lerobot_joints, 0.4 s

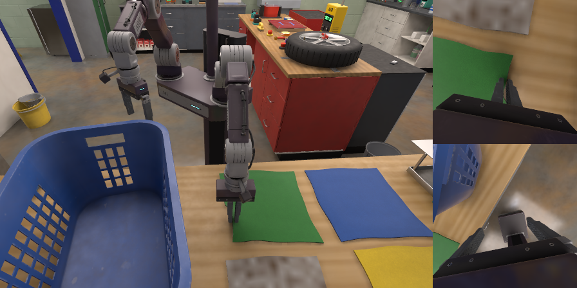R joints -34 30 83 0 67 34, 405 45 1108, 0 0 -100, 0 -100 0, 110. L joints 42 54 83 0 37 -1, 417 504 922, 8 7 -99, 65 -76 0, 9. Torso joints 737. Camera 779 731 1570, -60 -50 -63, -65 76 1
{"right_j1.pos": -34.0, "right_j2.pos": 29.6, "right_j3.pos": 83.1, "right_j4.pos": 0.0, "right_j5.pos": 67.4, "right_j6.pos": 34.0, "right_grip.pos": 100, "left_j1.pos": 41.6, "left_j2.pos": 54.3, "left_j3.pos": 82.7, "left_j4.pos": 0.1, "left_j5.pos": 36.7, "left_j6.pos": -1.4, "left_grip.pos": 8, "t1.pos": 737.1}

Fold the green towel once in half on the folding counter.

{"right_j1.pos": -34.1, "right_j2.pos": 29.6, "right_j3.pos": 82.9, "right_j4.pos": 0.0, "right_j5.pos": 67.5, "right_j6.pos": 34.1, "right_grip.pos": 100, "left_j1.pos": 41.7, "left_j2.pos": 53.4, "left_j3.pos": 82.7, "left_j4.pos": 0.3, "left_j5.pos": 37.9, "left_j6.pos": -1.6, "left_grip.pos": 5, "t1.pos": 736.8}
